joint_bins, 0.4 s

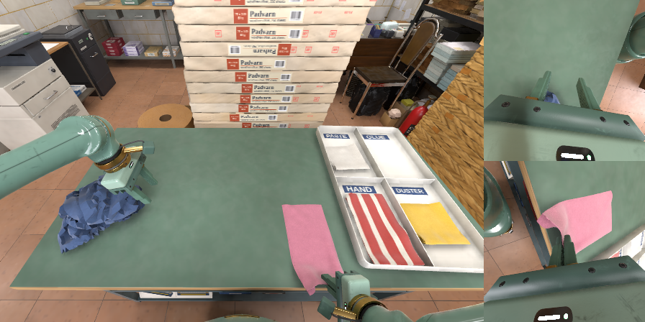R joints 46 62 -121 139 1 -85 44, 230 -218 873, 58 14 -80, 81 0 58, 2. L joints 55 58 -60 108 111 -98 -17, 425 258 992, 0 -26 -97, -100 0 0, 50. Torso joints 419. Base. Head 0 48. Camera 120 0 1454, 67 0 -74, 0 -100 0

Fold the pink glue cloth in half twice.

163 137 141 142 200 145 94 4 128 128 128 128 128 128 128 117 128 128 128 128 128 128
